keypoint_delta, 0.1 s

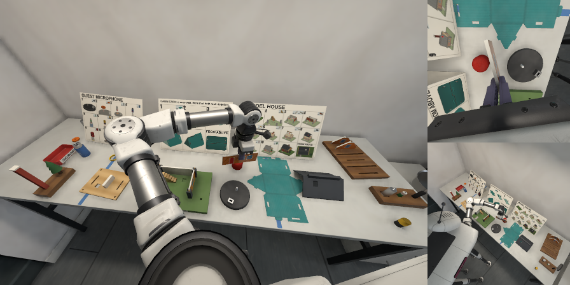R 119 487 410, 1 100 1, 15 1 -99, 5. Base. Camera 651, 0 70 71, 100 0 0

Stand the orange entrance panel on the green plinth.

R448500481500500493497500503 B500500500
